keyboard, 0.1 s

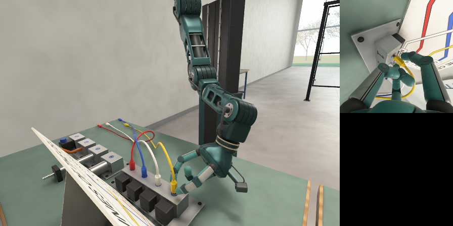R 13 318 369, -82 50 -28, -45 -87 -21, 31, tips 0 29 104, 18 11 152, -19 11 152. Base. Camera 387, -1 30 95, 100 4 0

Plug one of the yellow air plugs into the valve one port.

> x2 thumb 0 1 2
